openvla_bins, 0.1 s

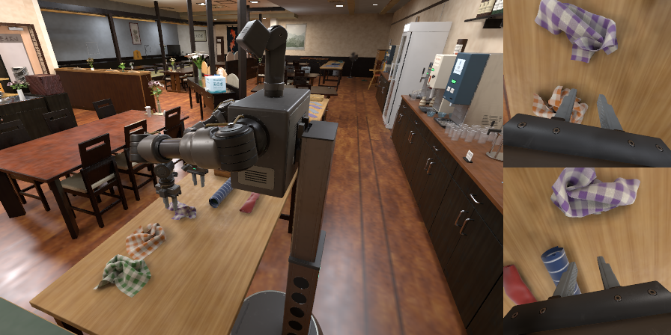R -295 92 1407, 0 89 45, -92 -17 35, 38. L -388 189 1211, 0 89 45, 92 17 -35, 39. Base. Camera 841, 0 -89 -45

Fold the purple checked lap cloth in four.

128 128 128 128 128 128 88 128 128 128 128 128 128 113 138 128 127
